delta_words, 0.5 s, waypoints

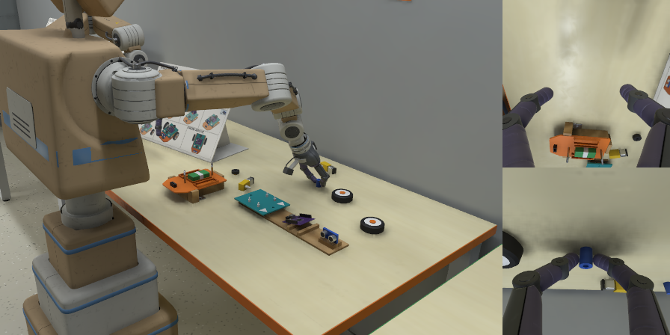R 209 594 1338, 42 85 33, -62 0 78, 16, tips 0 -17 146, 0 15 147. L -329 506 1481, 11 99 -9, 66 0 75, 79, tips 0 48 146, 0 -47 146. Base. Camera 613, 0 38 92, 100 -1 0

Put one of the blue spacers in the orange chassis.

R left 10 up 25 tipaway 0 close 16t500507498i500489496 L right 0 tipaway 0 open 1t500500500i500499500 B501500501
